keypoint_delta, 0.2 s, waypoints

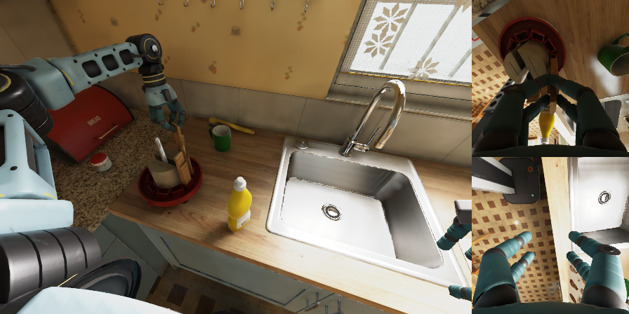R 341 314 75, -1 100 0, 44 0 90, 53, tips 19 -35 131, 19 35 131, -19 35 131, -19 -35 131. L -209 362 500, 13 98 -16, 66 4 75, 0, tips 19 4 129, 19 -6 130, -19 -5 130, -19 14 131. Base. Head 27 45. Camera 1494, 0 71 71, 100 0 0

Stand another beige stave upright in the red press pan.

R500500500498500495502500503t500500500i500500500m500500500r500500500 L498522498502500501502500501t500480487i500532476m500531476r500466478 B500500500
